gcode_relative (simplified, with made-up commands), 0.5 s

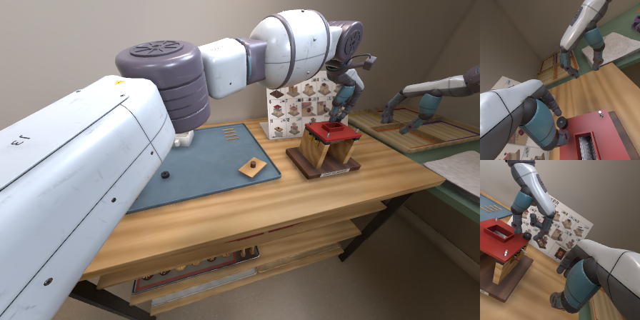R 704 -590 166, 11 5 -99, 99 11 11, 45, tips 22 25 153, 29 90 155, 6 91 154. L 783 -430 167, 1 1 -100, -42 91 0, 21, tips 22 -29 153, 23 -87 155, 8 -54 91. Camera 261 -9 408, 78 -8 -62, -11 -99 0

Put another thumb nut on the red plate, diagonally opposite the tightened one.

T1 G91 G1 X-0.1 Y-0.1 Z0.0 A0.0 B0.0 C0.0 S45.4
T2 G91 G1 X-0.5 Y0.2 Z19.2 A0.0 B0.0 C0.0 S20.8
